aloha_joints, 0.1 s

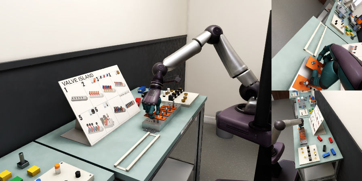R joints -19 38 48 93 8 41 -62, 278 468 57, -4 -2 -100, -40 92 0, 16, tips 17 25 107, 18 67 108, 7 45 63, -10 43 56, -22 41 51. Torso joints 549. Base. Camera -401 1072 472, 77 -56 -29, -60 -80 -3
[-0.334, 0.656, 0.831, 1.618, 0.135, 0.712, -1.083, 0.17, 0.017, 0.025, 0.107, 0.018, 0.067, 0.108, 0.007, 0.045, 0.063, -0.010, 0.043, 0.056, -0.022, 0.041, 0.051, 0.549, 0.000, 0.000, 0.000]

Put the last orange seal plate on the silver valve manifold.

[-0.337, 0.670, 0.827, 1.624, 0.130, 0.694, -1.089, 0.01, 0.018, 0.033, 0.104, 0.019, 0.057, 0.104, 0.007, 0.045, 0.063, -0.011, 0.042, 0.056, -0.021, 0.041, 0.051, 0.549, 0.000, 0.000, 0.000]
